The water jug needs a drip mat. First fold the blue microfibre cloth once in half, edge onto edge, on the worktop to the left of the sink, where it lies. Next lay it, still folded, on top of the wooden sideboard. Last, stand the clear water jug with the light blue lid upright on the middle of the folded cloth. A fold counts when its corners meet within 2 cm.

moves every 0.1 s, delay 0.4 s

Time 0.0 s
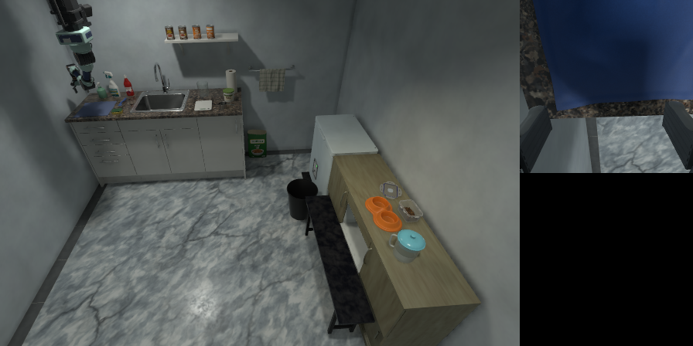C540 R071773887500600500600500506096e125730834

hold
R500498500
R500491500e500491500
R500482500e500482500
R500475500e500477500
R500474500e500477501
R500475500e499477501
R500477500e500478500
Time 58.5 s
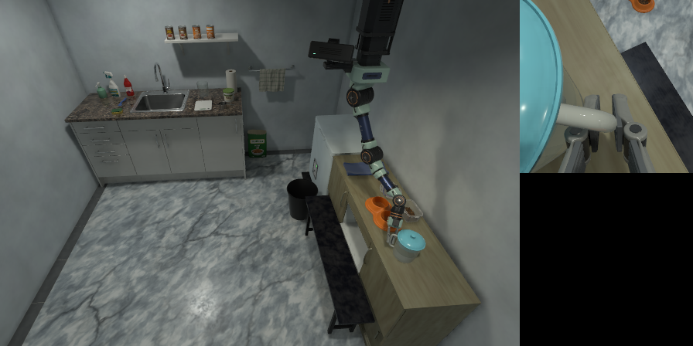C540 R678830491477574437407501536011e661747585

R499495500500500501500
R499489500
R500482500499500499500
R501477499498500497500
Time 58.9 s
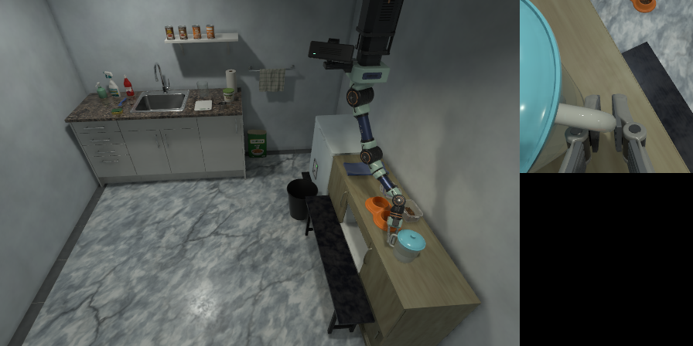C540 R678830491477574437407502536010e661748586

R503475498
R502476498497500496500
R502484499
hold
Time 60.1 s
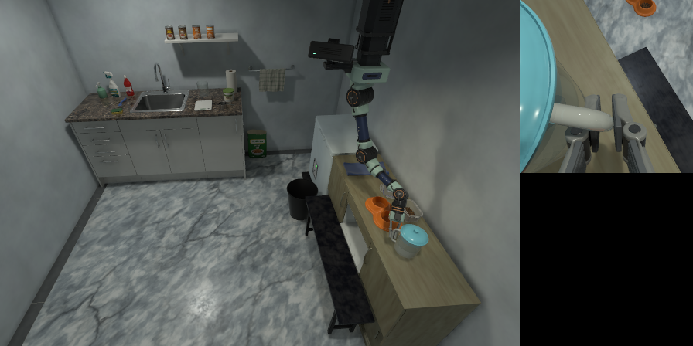C540 R678819492478574436407503536010e657752593

hold
R500499500
R501494499
R501487499
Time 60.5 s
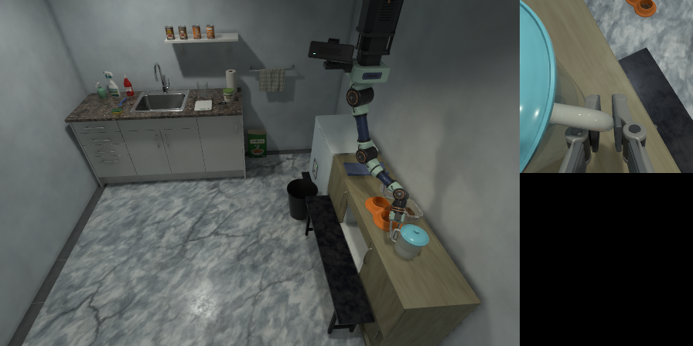C540 R678819491478574436407504536010e657752593

R501479500
R500473499
R502469504
R504470513
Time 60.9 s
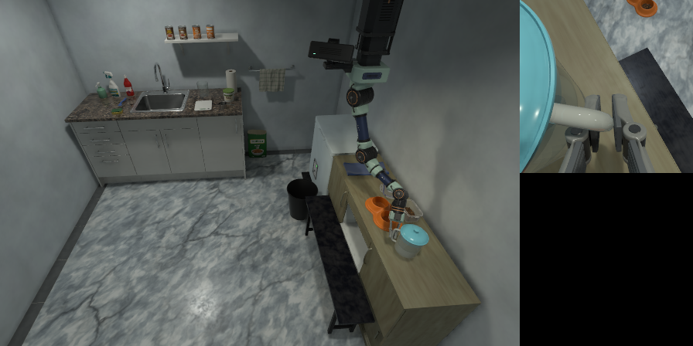C540 R678816492479574436407504535010e656752594

R506476525
R508486535
R509495542
R510498545
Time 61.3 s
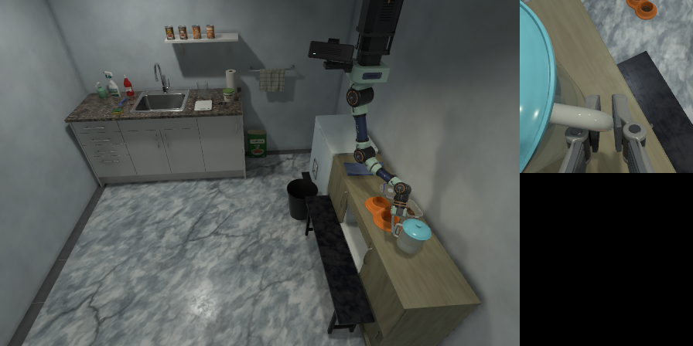C540 R679806494479574436407504535010e654754598

R509498544
R510499545
R509500544
R510499544
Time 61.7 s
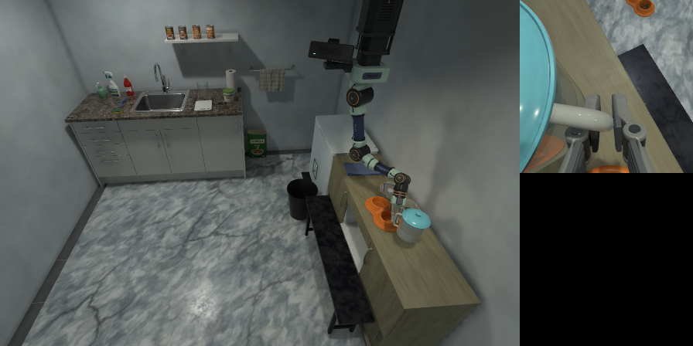C540 R682802510479574436407504535010e650758610

R509499544
R509499542
R508499539
R508499535
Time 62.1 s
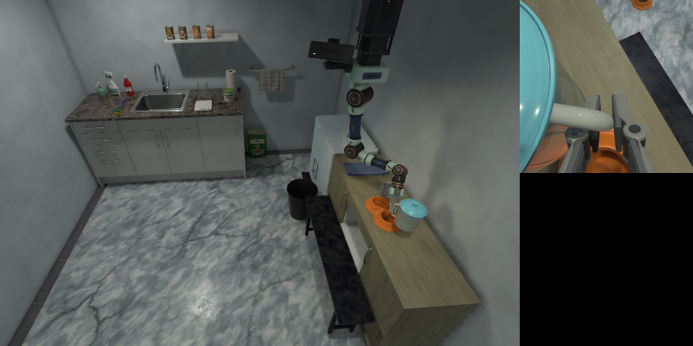C540 R686802529479574436407504535010e645760620

R507499530
R506499525
R504499517
hold
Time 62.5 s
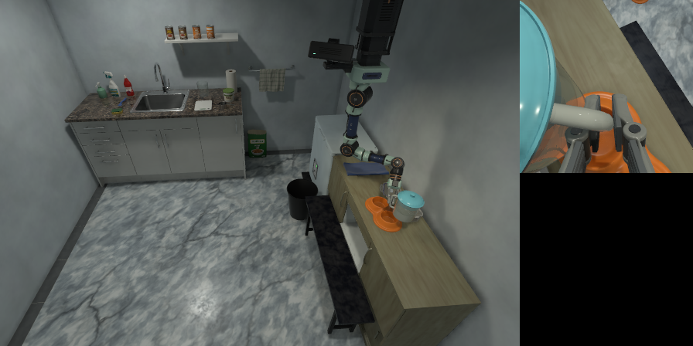C540 R690802545479574436407504535010e639761626

hold
hold
B500498500
B500492500
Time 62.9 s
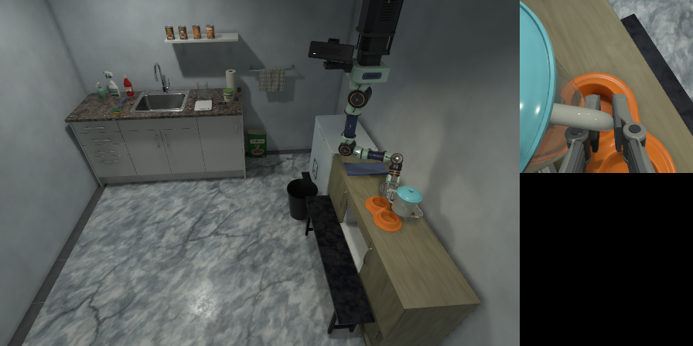C540 R692802552479574436407504535010e637761627

R500498501498500497500 B500484500
B500476500
B501468500
B501460500
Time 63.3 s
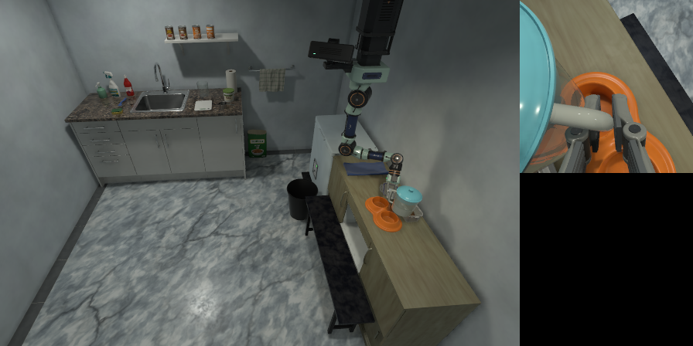C540 R691802553479574436407504536010e637761628

B501452500
B500445500
B500441500
B501435500
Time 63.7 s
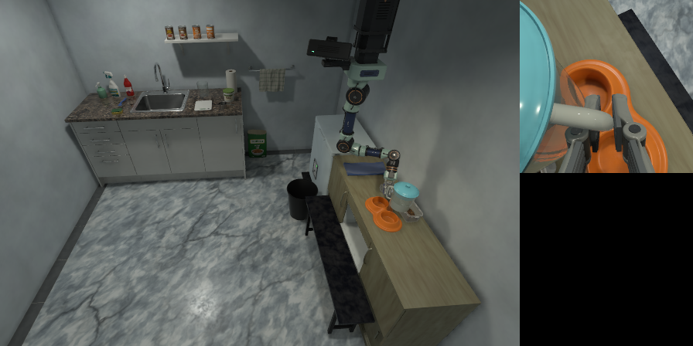C540 R690802568479574436407505536010e636761641

B501431500
B501429499
B501426499
B501424500
